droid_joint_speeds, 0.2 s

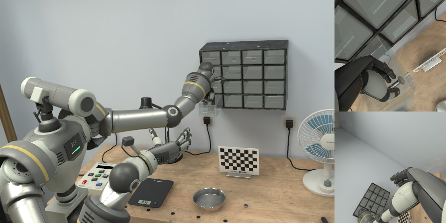R joints 50 35 -21 116 -88 46 -94, 485 -38 618, -25 96 16, 96 26 -10, 81, tips 13 -10 103, 18 89 104, 3 89 105, -11 90 102, -24 88 86. L joints 75 32 56 57 -60 -104 16, 409 679 377, -2 -41 -91, 10 -91 41, 18, tips 13 -24 104, 20 -55 106, 5 -55 105, -8 -33 55, -18 -33 50. Torso joints 421. Camera 831 -867 1055, -36 85 -39, 93 34 -11

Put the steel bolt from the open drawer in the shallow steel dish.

[0.00, 0.00, 0.00, 0.00, 0.01, 0.00, -0.01, 0.00, 0.000, 0.000, 0.000, 0.000, 0.000, 0.000, 0.000, 0.000, 0.000, 0.000, 0.000, 0.000, 0.000, 0.000, 0.000, -0.32, -0.25, -0.07, 0.55, 0.10, 0.32, -0.19, 0.77, 0.000, 0.000, 0.000, 0.000, 0.000, 0.000, 0.000, 0.000, 0.000, 0.000, 0.000, 0.000, 0.000, 0.000, 0.000, 0.000]
